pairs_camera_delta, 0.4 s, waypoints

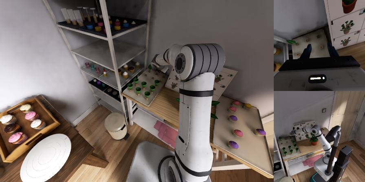R 232 -182 813, 41 9 91, 69 63 -37, 56. Base. Camera 641, 0 -68 -74

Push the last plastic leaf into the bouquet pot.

position x=-93 y=-59 z=+122 rotation rx=+6.6 ry=+2.3 rz=-15.6 | base forward=+0 left=+0 turn_left=+0.0
